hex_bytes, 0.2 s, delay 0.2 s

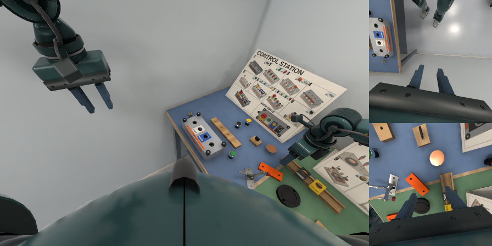R 401 475 227, 0 100 0, 89 0 45, 70. L -216 236 256, 0 100 -1, -94 0 -34, 33. Base. Head 0 50. Camera 1430, 0 77 64, 100 0 0

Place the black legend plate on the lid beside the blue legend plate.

6FC8EA85980480A8175D1800800800800800800B20800800800800800
